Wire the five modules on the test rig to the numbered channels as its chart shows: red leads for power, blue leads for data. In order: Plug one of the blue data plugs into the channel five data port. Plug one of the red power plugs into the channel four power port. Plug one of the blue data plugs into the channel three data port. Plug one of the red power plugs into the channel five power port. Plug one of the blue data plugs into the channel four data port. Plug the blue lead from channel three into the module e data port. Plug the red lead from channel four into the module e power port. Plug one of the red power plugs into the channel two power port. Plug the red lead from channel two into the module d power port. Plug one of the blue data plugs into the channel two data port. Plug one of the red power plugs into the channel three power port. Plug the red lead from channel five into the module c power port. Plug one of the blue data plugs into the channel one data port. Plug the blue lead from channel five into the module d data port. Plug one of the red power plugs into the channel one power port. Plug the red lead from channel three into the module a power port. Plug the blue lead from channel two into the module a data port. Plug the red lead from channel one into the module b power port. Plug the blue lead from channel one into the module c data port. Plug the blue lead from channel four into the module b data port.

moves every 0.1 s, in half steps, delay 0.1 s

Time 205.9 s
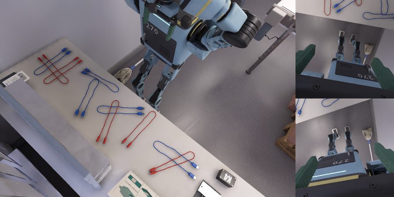C558 R499619456500600500427499568110e461592516 L534620400500600500426500568110e603593382

hold
B502502499
B507508495
B515515489
B522522484
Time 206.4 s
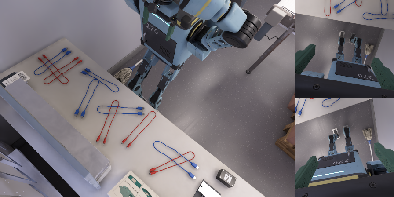C558 R498619454500600500428500569110e462592513 L533620398499600499427500569110e602593377

B527527481
B531531478
B532532477
B532531477
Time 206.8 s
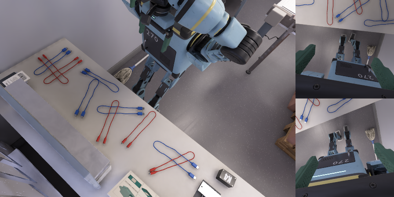C558 R497619441500600500432499573110e464592505 L529620383500600500431500573110e597594363

B529529479
B525525482
B520520486
B513513490
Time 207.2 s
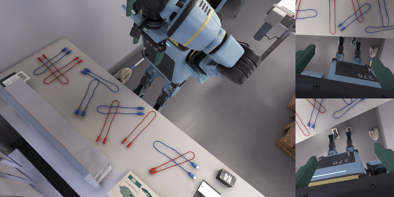C558 R495619426500600501437499577110e466592492 L523620367500600500436500577110e589593340

B505506495
hold
hold
hold
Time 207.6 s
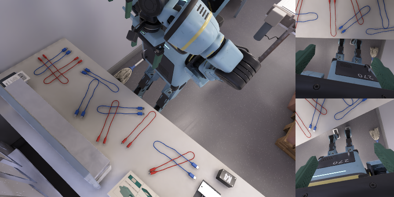C558 R495619426500600500437499578110e466592491 L522620366499600500437500577110e588593338

hold
hold
hold
hold
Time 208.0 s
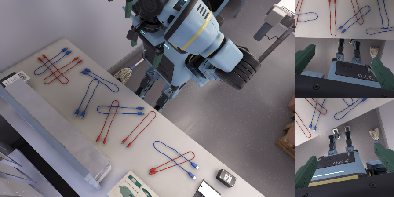C558 R494619426500600501437499578110e466592491 L522620366500600500437500577110e588593338

hold
R496504500500502498500
R484510496502510496500
R469514491503522494500
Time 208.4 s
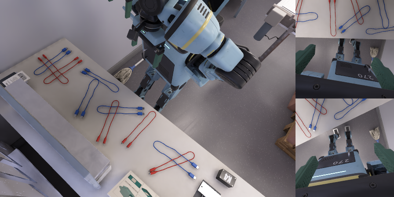C558 R494620426501600501438500579110e466592491 L522620366499600500437500577110e588593338

R454520481501534494500
R440530476501544492500e473526493
R424542472503556490500e467534491
R408554471505566488500e464540494
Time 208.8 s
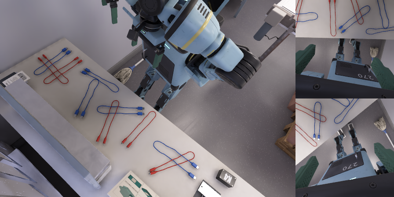C558 R481626421508600501468501595110e460598490 L522620366499600500437500577110e588593338

R396570475509574489500e460548496
R387584483511582491500e458554498
R378600492517588492500e460558502
R373618505521594492500e459564504
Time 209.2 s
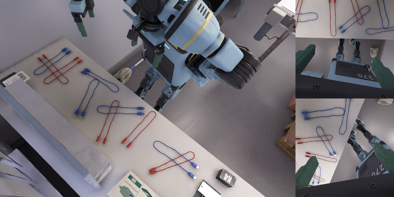C558 R457644417517598503528492596110e451610489 L522620366499600500437500577110e588593338

R373632519526596497500e463564506
R378644536530596501500e465570507
R386650553534594503500
R396652572537590508500
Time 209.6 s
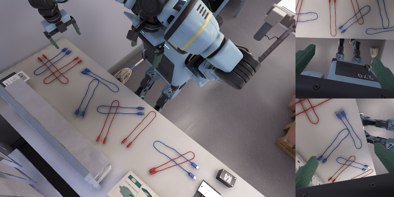C558 R431674424523597511583475550110e444624490 L522620366499600500437500577110e588593338

R409654587539586510500
R424644597541580512500
R437632602541572514500
R449618605539564516500
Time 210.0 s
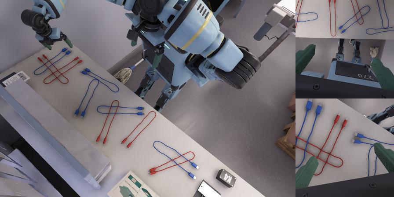C558 R415705444527593526596476486110e440637493 L522620366499600500437500577110e588593338

R462602601535554516500
R473582592531544515500
R482564577527534513500
R488548559521524510500
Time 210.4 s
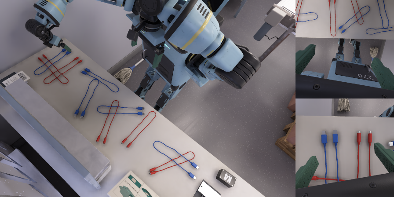C558 R408724464528588538586494450110e439646497 L522620366499600500437500577110e588593338

R494530538513514507500
R498514520506508503500
hold
hold
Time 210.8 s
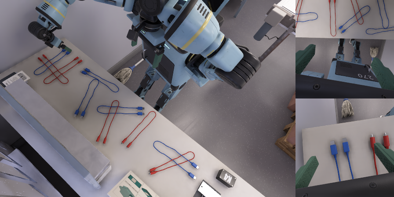C558 R407728469529587541583499444110e439648498 L522620366499600500437500577110e588593338

hold
R498510500502500502460e500514502
R498520500502500502460e498522502
R500524500500500500460e498522500
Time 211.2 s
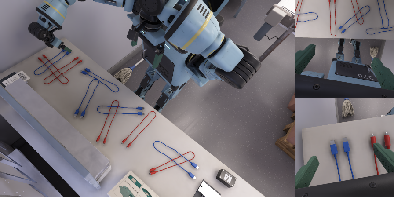C558 R407730469528587542583501444093e439650498 L522620366499600500437500577110e588593338

R500522500500498500460e498520500
R500510500500498500460
R502506502500500500463
hold
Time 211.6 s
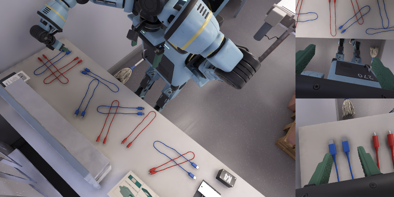C558 R407733469528587542583501444036e438653498 L522620366499600500437500577110e588594338

hold
R506516505502502498500
R511534511504502496500
R513546515504502496500
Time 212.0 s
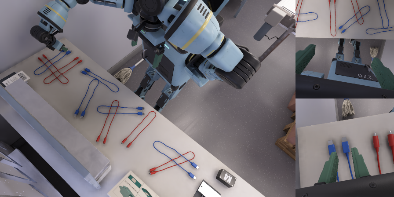C558 R408737471529586543582500443027e438654497 L522620366499600500437500577110e588594338

R511548513504502498500
R507542509502502498497 L500500500
R502532502e502528496
R500518500e502522500
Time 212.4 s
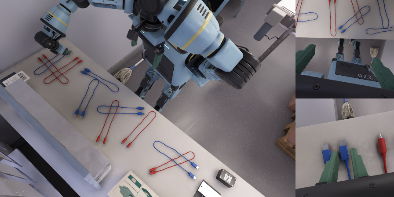C558 R410745472531584544582500442024e438660496 L522620366499600500437500577110e588594338

hold
hold
R500498500500500500476
hold
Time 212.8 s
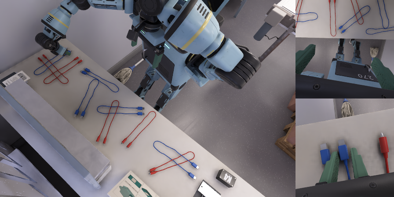C558 R410746473531584544582500442016e439661496 L522620366499600500437500577110e588593338

hold
hold
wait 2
R500480500500496500500
R500460496500488502500
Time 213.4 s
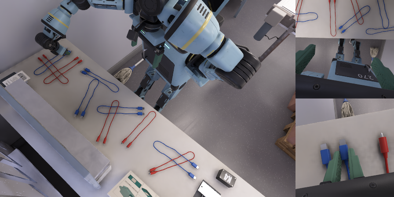C558 R410745473530584544582500443015e439660497 L522620366499600500437500577110e588593338

R500446478498468502500
R500448458500448500500
R500462440500434500500
R501480428500426500500
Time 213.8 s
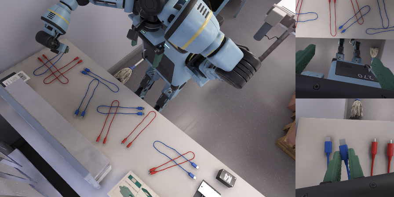C558 R410734465513585551597501475015e438654495 L522620366499600500437500577110e588593338

R502490424500424500500
R502492424500424500500
R502492424500424500500e502480460
R502492424500424500500
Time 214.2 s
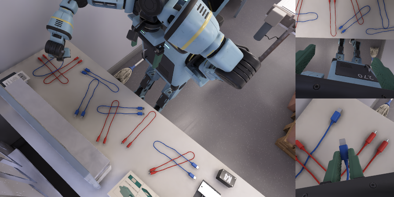C558 R410732448483585550595500531015e438650486 L522620366500600500437500577110e588593338

R502492424500424500500
R502492424500424500500
R500492422498424500500
R500492424498424498500
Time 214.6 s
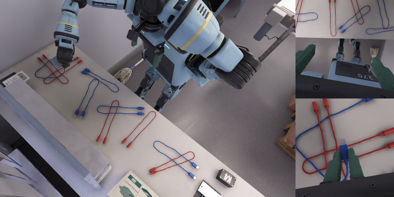C558 R410731431459585533563500578015e439647480 L522620366499600500437500577110e588593338

R502494424500424498500
R502492424500424500500e503484490
R500492422500424500500
R500492424500424500500
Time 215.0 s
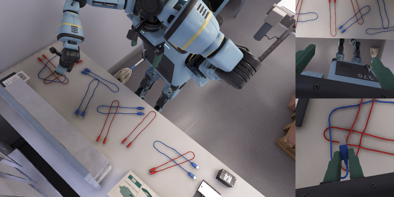C558 R410729415449586506511500599015e440644478 L522620366499600500437500577110e588593338

R502492424500424498500
R502492424500422498500
R500494424500424500500
R496500423500426500500
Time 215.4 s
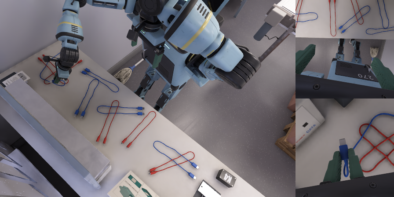C558 R411728398455586478455499589015e440645478 L522620366499600500437500577110e588593338

R487516426500434500500e503514472
R479532434500448500500
R477536451500466500500
R481532470500482500500
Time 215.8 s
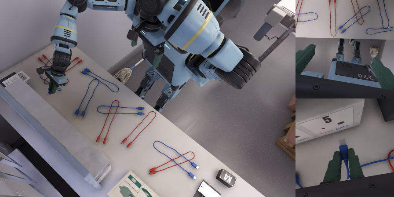C558 R407733384467587462424499565015e441650471 L522620366499600500437500577110e588594338

R489520487
hold
hold
hold
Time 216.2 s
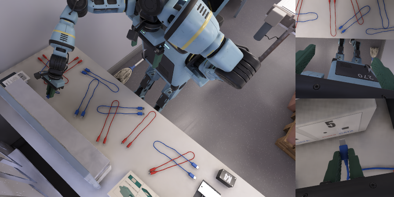C558 R406735382468586461422499563015e441652469 L522620366499600500437500577110e588593338

R498500500
R494500499
R490502497498498500500
R488502497
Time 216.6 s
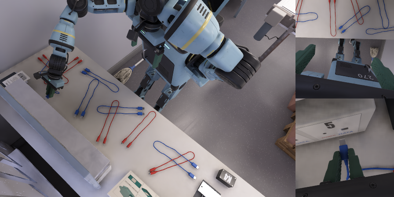C558 R405736382468586461422500563015e441653469 L522620366499600500437500577110e588593338

R488500497498500500500
R488500497496500500500
R490502497
R490502499498498500500
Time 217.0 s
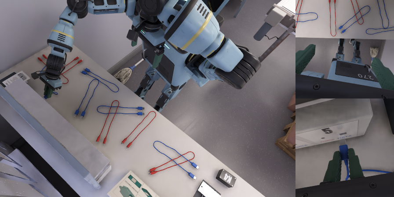C558 R402736382469586459422501562015e441654469 L522620366499600500437500577110e588594338

R490500495
R491500493
R495500489
R493500491
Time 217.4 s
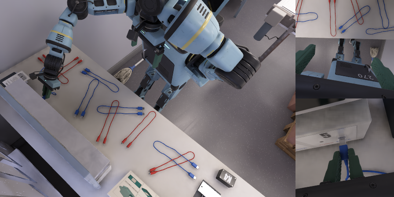C558 R400736380469585458421501562015e441655468 L522620366499600500437500577110e588594338

R493500491
R493500491
R491500489
R489502487
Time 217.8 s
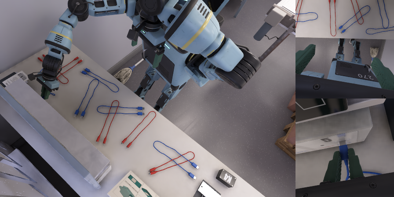C558 R399736379469586459421501562015e442656466 L522620366499600500437500577110e588594338

R489502487
R487502485
R486502482
R486502482
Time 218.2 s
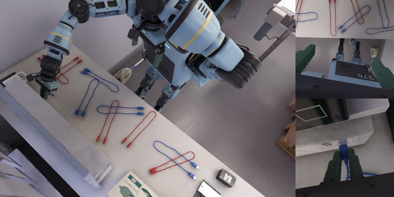C558 R398736377469586459421501562015e443658464 L522620366499600500437500577110e588594338

R498502498500500500500
R498502498498500502500
hold
hold
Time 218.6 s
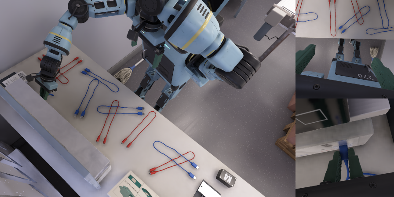C558 R398736377469586459421501562015e442657464 L522620366499600500437500577110e588594338

hold
hold
R500502498
R500502500498500502512
hold
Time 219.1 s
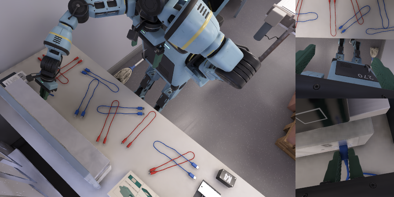C558 R398736377469586459421501562015e442657465 L522620366499600500437500577110e588594338

hold
hold
R504496502
R511482511
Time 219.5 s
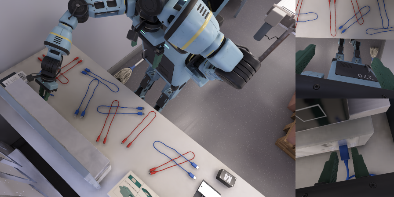C558 R398736377468585458421501562027e442657465 L522620366499600500437500577110e588594338

R514468525502502500500
R509458551502514498500
R498458578500530498500
R476472598500552500500
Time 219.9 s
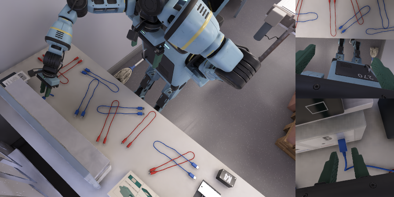C558 R400729385466586461426501567027e440648475 L522620366499600500437500577110e588593338

R455490610500568498500e492494558
R444500613500576498500e493508550
R442502615500576498500
R442500615502576498500
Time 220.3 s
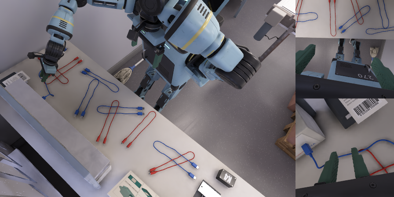C558 R391726409452586482468502595027e438648486 L522620366500600500437500577110e588594338

R442496613502576500500
R444500615500576500500
R444504613500576498500
R447510605500574498500
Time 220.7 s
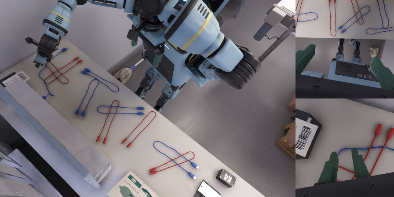C558 R379726434450586511524502597027e438649490 L522620366499600500437500577110e588594338

R457520588500568498500
R475532554500550500500
R490540519500530500500
R498528502500514500500
